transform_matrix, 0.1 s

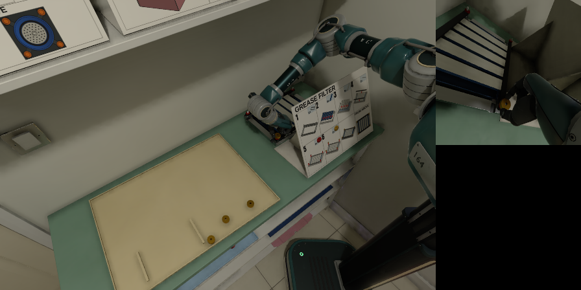R 305 -411 913, 0 0 -100, -93 -37 0, 11, tips 14 29 125, 16 66 126, 6 44 64, -10 41 57, -22 42 52. Base. Camera 479 274 1649, 8 -65 -76, -100 -5 -7
matrix: 0.367 -0.930 -0.003 0.305 -0.930 -0.367 0.002 -0.411 -0.003 0.002 -1.000 0.913; gripper: 0.011; thumb: 0.014 0.029 0.125; index: 0.016 0.066 0.126; middle: 0.006 0.044 0.064; ring: -0.010 0.041 0.057; little: -0.022 0.042 0.052
base: 0.000 0.000 0.000

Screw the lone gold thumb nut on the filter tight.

matrix: 0.366 -0.931 -0.004 0.304 -0.931 -0.366 0.002 -0.412 -0.003 0.003 -1.000 0.913; gripper: 0.000; thumb: 0.016 0.035 0.124; index: 0.017 0.060 0.125; middle: 0.006 0.045 0.064; ring: -0.010 0.042 0.057; little: -0.021 0.042 0.052
